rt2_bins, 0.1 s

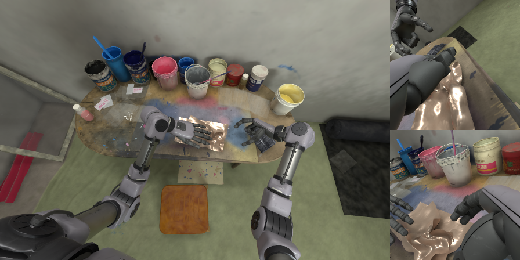R 548 -42 617, -52 60 -61, 78 62 -6, 74, tips 15 2 124, 24 88 125, 5 94 125, -11 40 66, -27 38 60. L 440 165 562, 5 -11 -99, -33 94 -12, 29, tips 55 -104 74, 30 -141 100, 5 -153 102, -20 -145 97, -44 -122 85. Base. Camera 215 26 1248, 38 18 -91, 42 -91 0

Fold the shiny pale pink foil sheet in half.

0 128 134 126 126 131 128 108 128 131 128 128 125 128 128 125 128 128 128 128 128 128 128 126 125 126 132 129 129 178 128 128 128 128 128 128 128 128 128 128 128 128 128 128 128 128 128 128
